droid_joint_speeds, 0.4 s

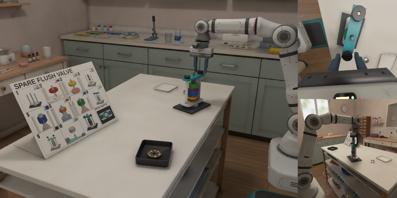R joints 7 13 81 0 87 87, 554 -61 189, 0 0 -100, 100 -8 0, 41. Torso joints 245. Base. Camera 261 1426 597, 34 -87 -35, -93 -36 0

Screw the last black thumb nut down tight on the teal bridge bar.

[0.00, 0.00, 0.00, 0.00, 0.00, -1.97, 0.63, 0.000, 0.000, 0.000, 0.000]
